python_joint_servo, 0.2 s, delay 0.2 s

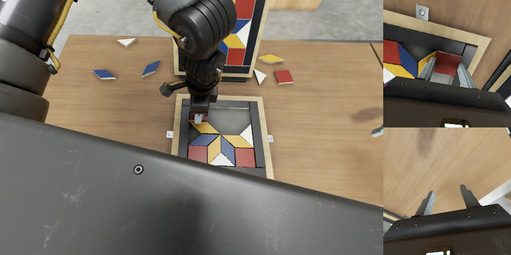R joints 128 70 -127 126 -82 10 -14, 380 -450 88, 0 1 -100, -39 -92 0, 62. L joints 105 5 -109 126 -67 2 130, 370 58 34, 0 0 -100, 98 20 0, 54. Torso joints 681. Base. Head 14 66. Camera 108 14 507, 39 10 -91, 24 -97 0
right.servo_j([2.234, 1.215, -2.219, 2.204, -1.426, 0.170, -0.241])
right.gripper.move(0.062)
left.servo_j([1.833, 0.088, -1.900, 2.194, -1.175, 0.038, 2.273])
left.gripper.move(0.054)
torso.move(0.681)
base.move(0.000, 0.000, 0.000)
head.move(0.246, 1.153)

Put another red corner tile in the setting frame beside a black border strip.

left.servo_j([1.833, 0.088, -1.899, 2.193, -1.175, 0.040, 2.271])
left.gripper.move(0.069)
